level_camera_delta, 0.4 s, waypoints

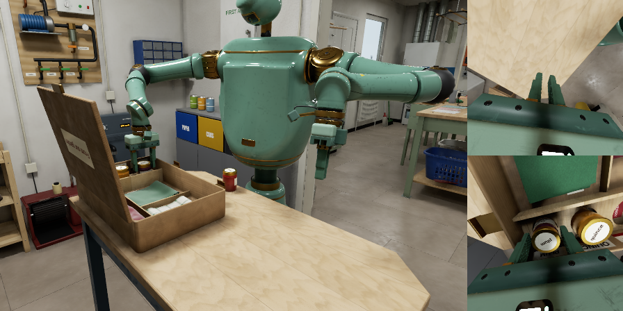R -324 368 1039, 0 100 0, -73 0 -68, 58. L 216 256 683, -8 98 -15, 49 17 86, 13. Base. Camera 438, 0 30 95, 100 -1 0

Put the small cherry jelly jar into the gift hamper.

R508445499501498499500 B500500500
